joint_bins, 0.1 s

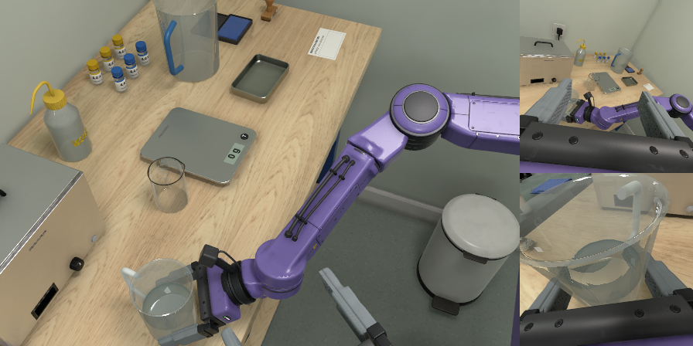R joints 90 -4 66 69 12 41 82, 645 188 48, 76 49 -43, 54 -84 0, 92. L joints 143 104 81 132 102 61 -8, 419 270 407, 73 -65 -23, -61 -76 22, 94. Torso joints 755. Camera 365 457 851, 24 -58 -77, -92 -39 0

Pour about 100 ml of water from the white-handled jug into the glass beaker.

131 128 129 129 132 128 125 224 128 128 128 128 128 128 128 255 128
